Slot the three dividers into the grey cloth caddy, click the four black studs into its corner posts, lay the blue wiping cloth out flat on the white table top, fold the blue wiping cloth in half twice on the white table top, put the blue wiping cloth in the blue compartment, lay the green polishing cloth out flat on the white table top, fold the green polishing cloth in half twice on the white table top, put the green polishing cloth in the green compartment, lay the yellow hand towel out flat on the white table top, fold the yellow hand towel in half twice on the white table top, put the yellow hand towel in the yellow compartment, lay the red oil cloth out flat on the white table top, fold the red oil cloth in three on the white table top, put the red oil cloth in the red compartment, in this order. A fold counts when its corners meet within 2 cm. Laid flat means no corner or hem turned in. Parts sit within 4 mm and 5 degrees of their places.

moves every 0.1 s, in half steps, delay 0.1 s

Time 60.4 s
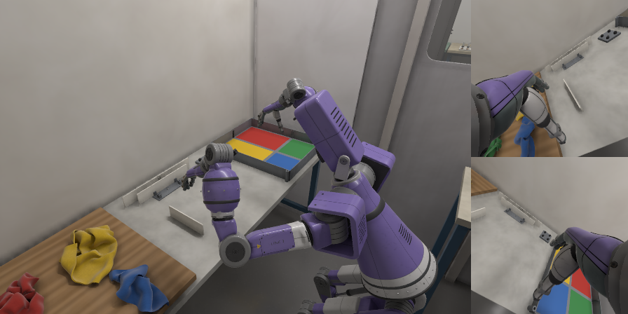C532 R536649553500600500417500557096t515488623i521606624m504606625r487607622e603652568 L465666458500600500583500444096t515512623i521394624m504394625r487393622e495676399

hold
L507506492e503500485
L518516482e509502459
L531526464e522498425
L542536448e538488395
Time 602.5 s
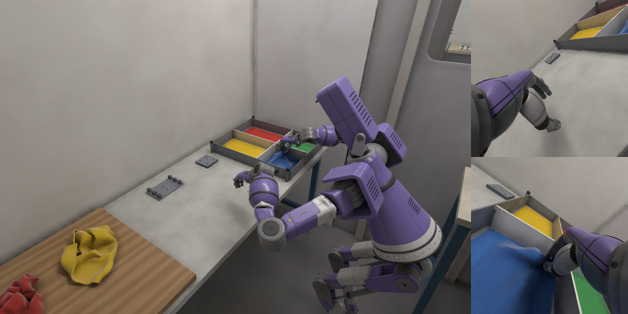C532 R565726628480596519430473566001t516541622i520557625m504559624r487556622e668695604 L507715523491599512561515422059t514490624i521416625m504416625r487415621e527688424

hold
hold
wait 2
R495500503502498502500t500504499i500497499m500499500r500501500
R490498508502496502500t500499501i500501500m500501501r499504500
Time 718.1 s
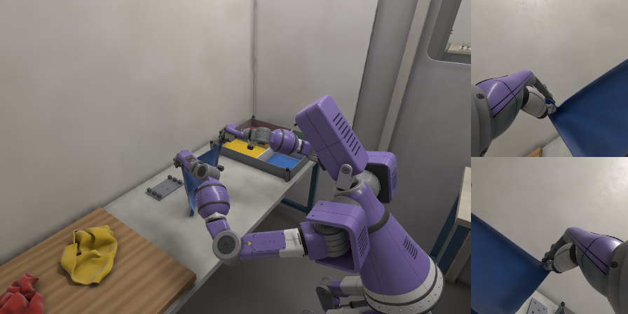C532 R479674565435570530437428530000t514541625i524550626m504550625r487547621e596684552 L439673511452570553547572448000t517458623i521445625m504453626r487453622e492685405

R535544472 L533544472
R533544472 L531546475
R532544470 L532548477e512524462
R532544470 L533548474
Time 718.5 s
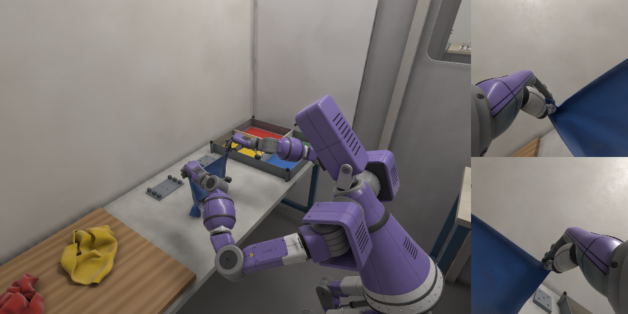C532 R486683559435570530437428530000t514541625i524550626m504550625r487547621e603691552 L446683506452570553547572448000t517458623i521445625m504453626r487453622e494692397

R535542474 L533546474
R538544477 L533546474
R536544478e537522500 L535546472
R536546476 L539546471
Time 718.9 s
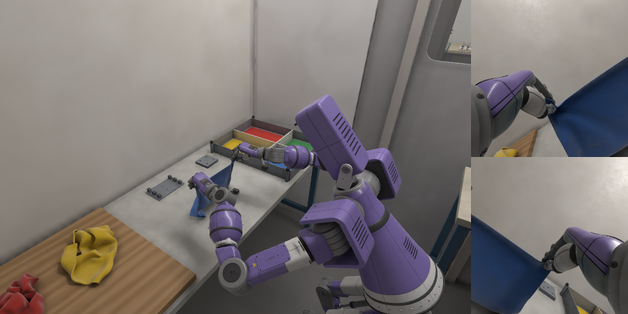C532 R494693553435570530437428530000t514541625i524550626m504550625r487547621e611698552 L454693500452570553547572448000t517458623i521445625m504453626r487453622e497698389

R533546474 L537546471
R533548474 L533546474
R533546472 L532546477
R535544472 L534544478e520514471
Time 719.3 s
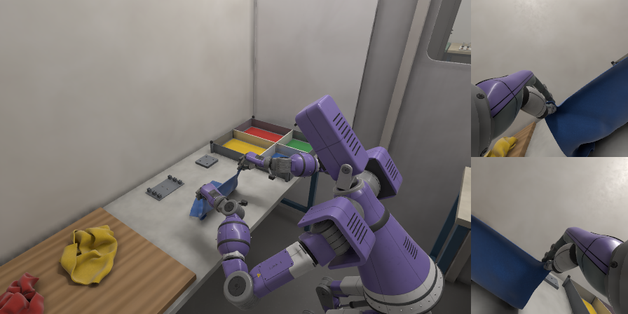C532 R502703547435570530437428530000t514541625i524550626m504550625r487547621e618703551 L462703494452570553547572448000t517458623i521445625m504453626r487453622e502703382

R537542473 L538544475
R536542476 L538544475
R534544478e535514492 L536546476
R534544478 L536546476
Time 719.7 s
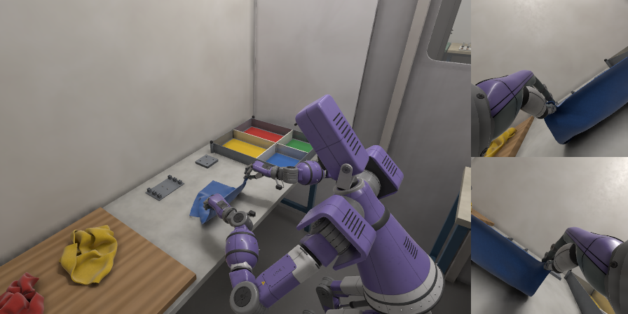C532 R510712541435570530437428530000t514541625i524550626m504550625r487547621e626708548 L470713488452570553547572448000t517458623i521445625m504453626r487453622e507707375

R533542474 L537542473
R535542472 L536540469
R531536475 L533536472
R530532477 L530532477e519504475
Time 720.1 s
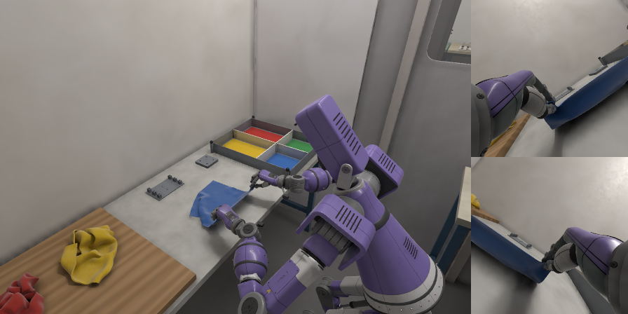C532 R517721536435570530437428530000t514541625i524550626m504550625r487547621e633712545 L478722482452570553547572448000t517458623i521445625m504453626r487453622e513711368

R528530479 L528526479
R528530479 L530526479
R526530480 L528526479
R524530480e521506491 L524528478
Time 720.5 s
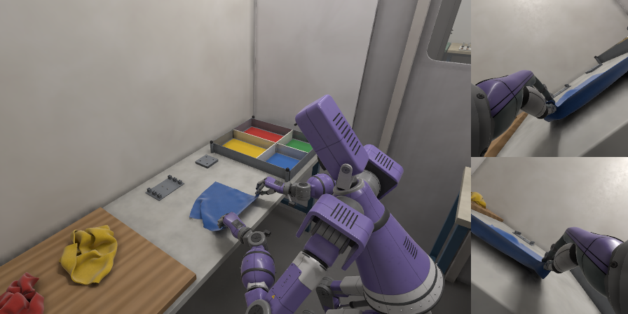C532 R523728531435570530437428530000t514541625i524550626m504550625r487547621e639715542 L484728478452570553547572448000t517458623i521445625m504453626r487453622e518712363

R519522483 L518522482
R516514488 L515516486
R509508494
hold
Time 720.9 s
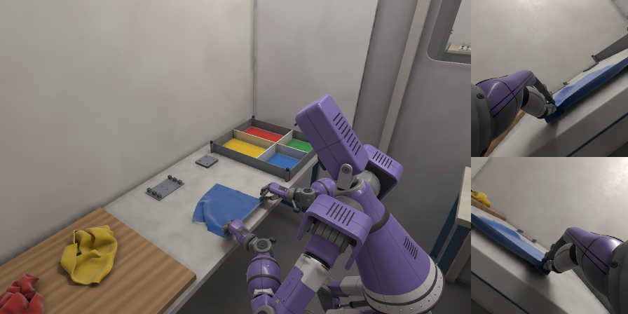C532 R528733527435570530437428530000t514541625i524550626m504550625r487547621e643716540 L489733474452570553547572448000t517458623i521445625m504453626r487453622e521713360

hold
L500502500
R500498500 L500500500
R495486505 L493490506
R488474511500500498500 L484476512498500498500
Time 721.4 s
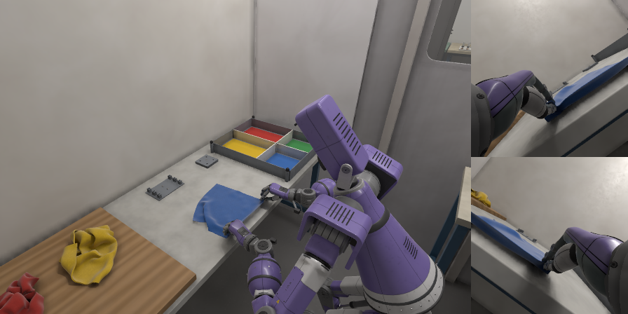C532 R528733527435570530437429530000t514541625i524550626m504550625r487547621e643716540 L489733474452570553547571448000t517458623i521445625m504453626r487453622e522713359

R476462520499500496500 L475464518495500497500
R466454524497500495500 L468456522495500497500
R462450525497500495500 L466450524495500497500e459476528
R463448527497500495500e459470526 L467446528495500497500
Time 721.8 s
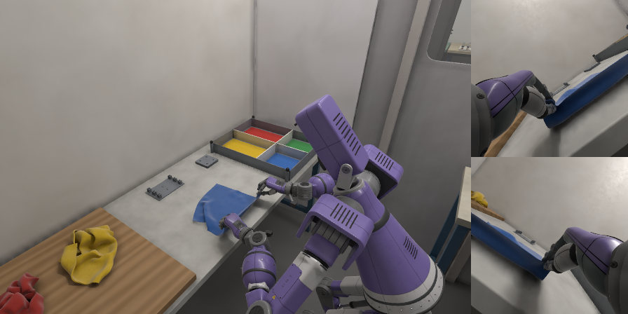C532 R523726531437572530435430531000t514541625i524550626m504550625r487547621e638714543 L484726477453572551548569446000t517458623i521445625m504453626r487453622e516710363

R465448526499500494500 L465446526497500497500
R467448526499498494500 L463448527497500495500
R465448526497498495500 L462450525495500495500
R463446529497500495500 L463448527495500497500
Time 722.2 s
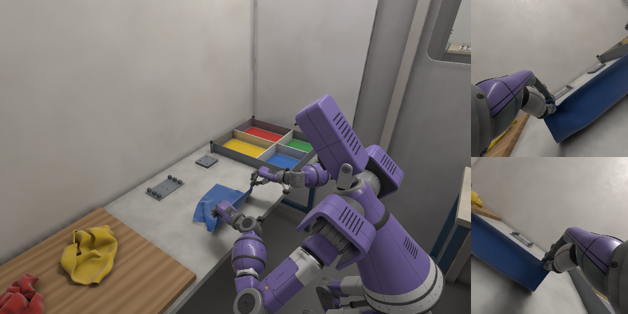C532 R516715537440575528432434531000t514542625i524550626m504550625r487547621e629707548 L477715483456575549550566444000t517458623i521445625m504453626r487453622e508705370

R463444529496500493500 L461446527495500495500
R465444526496500493500 L461446529492500493500
R462446525496500493500e452460515 L462448531492500493500
R459448526496500491500 L462450531492500493500
